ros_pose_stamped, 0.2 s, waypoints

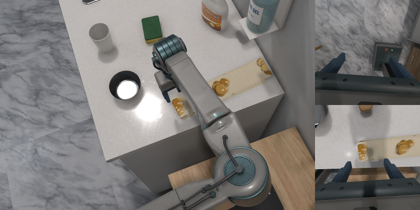R 438 -627 1015, -10 -4 -99, 9 -100 4, 80. L 450 377 1107, 0 0 -100, 0 -100 0, 110. Camera 22 -526 1947, 40 -2 -92, -33 -94 -12
right_pose: {position: {x: 0.4378, y: -0.6272, z: 1.0146}, orientation: {x: 0.998, y: 0.043, z: -0.052, w: 0.020}}
right_gripper: {position: 0.0800}
left_pose: {position: {x: 0.4504, y: 0.3773, z: 1.1068}, orientation: {x: -1.000, y: 0.000, z: 0.001, w: 0.000}}
left_gripper: {position: 0.1100}

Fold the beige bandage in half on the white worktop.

right_pose: {position: {x: 0.4357, y: -0.6229, z: 0.9999}, orientation: {x: 0.998, y: 0.039, z: -0.052, w: 0.019}}
right_gripper: {position: 0.0460}
left_pose: {position: {x: 0.4504, y: 0.3774, z: 1.1067}, orientation: {x: -1.000, y: 0.000, z: 0.000, w: 0.000}}
